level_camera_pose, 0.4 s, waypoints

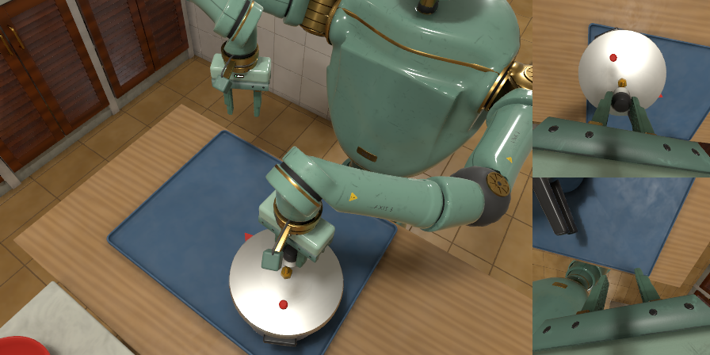R -45 587 616, 0 100 0, -99 0 12, 46. L 47 620 297, 0 100 0, -77 0 64, 31. Base. Camera 846, 0 80 59, 100 0 0
R489647404500600500401500512046 L512655324500600500423500564031 B500500500

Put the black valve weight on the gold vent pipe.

L511660323501600501423500563000
